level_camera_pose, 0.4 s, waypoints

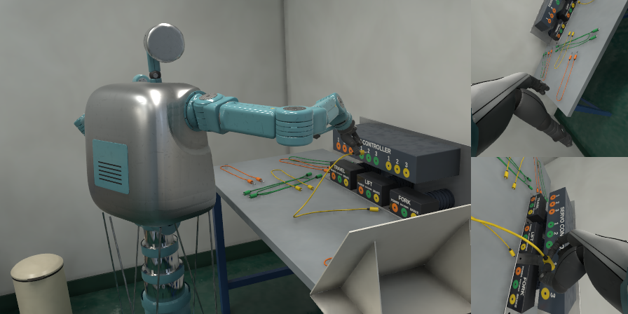R 376 425 1474, 48 87 -14, 29 0 96, 3, tips 18 34 106, 21 58 108, 6 45 63. L -312 391 2058, -1 97 24, -100 0 -4, 96, tips 15 12 123, 21 -106 124, 4 -106 125. Base. Camera 653, -2 26 96, 100 7 0
R594606619548587486529500596003t500500500i500500500m500500500 L422598764499597524400500496096t500500500i500500500m500500500 B500500500

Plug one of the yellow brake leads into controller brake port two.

R593630609549587508484500599000t501510495i500489494
